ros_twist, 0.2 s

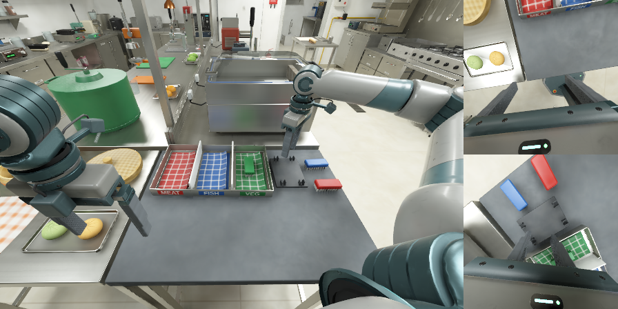R 514 -456 107, 0 0 -100, -42 91 0, 52. L 395 111 187, 1 0 -100, -44 -90 0, 128. Base. Camera 132 -37 543, 68 -32 -66, -42 -91 0

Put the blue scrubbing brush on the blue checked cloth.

right_twist: {linear: {x: -0.054, y: -0.150, z: -0.002}, angular: {x: 0.00, y: -0.04, z: 0.73}}
right_gripper: {position: 0.052}
left_twist: {linear: {x: 0.000, y: 0.000, z: 0.000}, angular: {x: 0.00, y: 0.00, z: 0.00}}
left_gripper: {position: 0.128}
cmd_vel: {linear: {x: 0.000, y: 0.000}, angular: {z: 0.00}}
